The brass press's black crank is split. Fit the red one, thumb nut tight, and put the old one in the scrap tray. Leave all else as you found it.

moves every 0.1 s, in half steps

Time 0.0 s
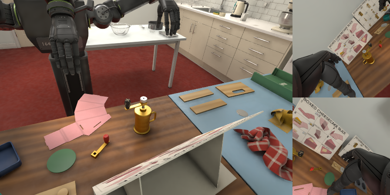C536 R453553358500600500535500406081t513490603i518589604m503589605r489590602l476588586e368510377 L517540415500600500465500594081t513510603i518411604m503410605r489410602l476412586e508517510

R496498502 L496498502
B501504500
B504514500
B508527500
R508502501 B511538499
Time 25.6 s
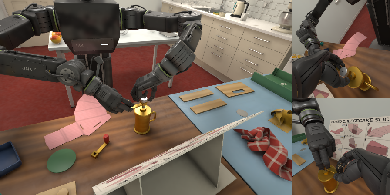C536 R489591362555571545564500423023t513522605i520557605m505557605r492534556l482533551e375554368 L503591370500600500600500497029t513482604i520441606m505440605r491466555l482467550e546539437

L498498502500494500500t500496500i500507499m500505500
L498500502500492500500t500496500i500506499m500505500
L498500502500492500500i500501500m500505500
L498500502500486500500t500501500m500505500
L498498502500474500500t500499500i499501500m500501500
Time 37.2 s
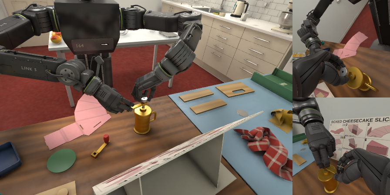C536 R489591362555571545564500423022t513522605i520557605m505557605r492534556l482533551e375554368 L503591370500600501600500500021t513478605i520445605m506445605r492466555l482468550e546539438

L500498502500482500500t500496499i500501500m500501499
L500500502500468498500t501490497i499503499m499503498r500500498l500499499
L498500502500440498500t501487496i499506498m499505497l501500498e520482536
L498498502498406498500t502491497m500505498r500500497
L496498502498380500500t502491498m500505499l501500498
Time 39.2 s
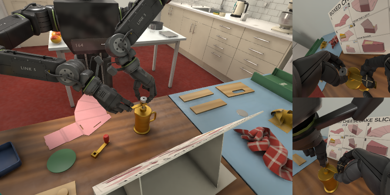C536 R488591362555571545564500423023t513522605i520557605m505558605r492534556l482533551e375554368 L502591369500600500401500513018t511476604i520446605m504446604r491465547l482465543e516505424

hold
hold
hold
L498498502502502500500t505487497m500504499r500499500e492498499
Rm500498500 L498498502502506500500t502495499i500503500m500502500
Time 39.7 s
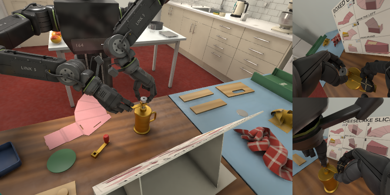C536 R488591362555571545564500423023t513522605i520557605m505558605r492534556l482533551e375554368 L503591369500600500400500509018t511476604i520446605m504446604r491465547l482465543e515505424

L498498502500520500500t500501500i500499500m500499500r500501500
L498498502500540500500i500499500r500501500
L498500502500576500500t500501500i500498500m500498500
Rm500501500 L498500502502610500500t500501500i500497500m500498500
L497500504502636500500t500504500i500495500m500495500e619534568
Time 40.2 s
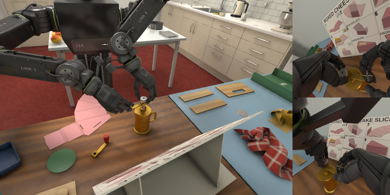C536 R488591362555571545564500423022t513522605i520557605m505556605r492534556l482533551e375554368 L503591369500600500409500542023t511479605i520443605m504444605r491465547l482464543e519503428

L497500504500648500500t501506500i500495500m500494500r500500502l500501501e653578584
L499498506500650502500t502505500i500496500m501495500r500501505l501502503e663612597
L503498506498650500500t502502500l501502505e639620598
L505498505498648500500t501500500l500501503
L505498505496644500500r500500502l500500502
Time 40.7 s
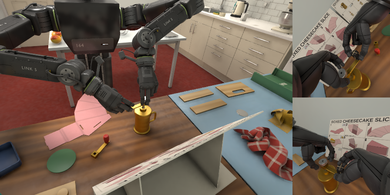C536 R489591362555571545563500423023t513522605i520557605m505557605r492534556l482533551e375554368 L502591370500600503487497599034t513484604i520438605m505438605r491466552l482467547e546520445

L504496503496638502500r500500502l500500501
L502494500497632504500l500500501
L502494496497632504500r500500502l500500501
L502496496497638504500l500500501
L500496500499646506500e485570441
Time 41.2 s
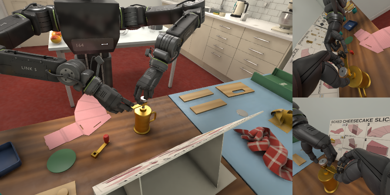C536 R489591362555571545563500423023t513522605i520557605m505557605r492534556l482533551e375554368 L503591370503600502571496570034t513484605i520438605m505438605r492466555l482467549e551531450

L496496502501652508500l501500501
L494494503501634508500
L492494503501590508500
hold
hold
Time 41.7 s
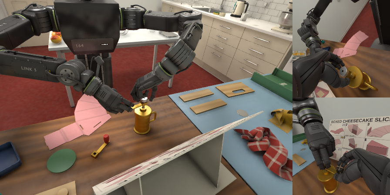C536 R489591362555571545564500423023t513522605i520557605m505557605r492534556l482533551e375554368 L503591370500600500600500500034t513484605i520438605m505438605r492466555l482467550e546539438

hold
L498500502500502500500
hold
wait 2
L498498502
Lt500497500i500502500m500502500
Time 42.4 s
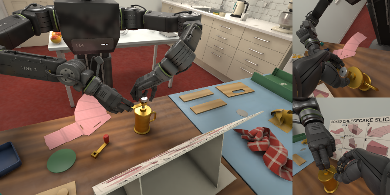C536 R489591362555571545564500423023t513522605i520557605m505557605r492534556l482533551e375554368 L503591370500600500600500497034t513484605i520438605m505438605r492466555l482467550e546539437

L498498502500498500500t500495500i500505500m500504500
L498498502500496500500t500495500i500505500m500504500
L498498502500494500500t500495500i500505500m500504500
L498498502500494500500t500496500i500505500m500504500
L498498502500492500500t500496500i500505500m500504500
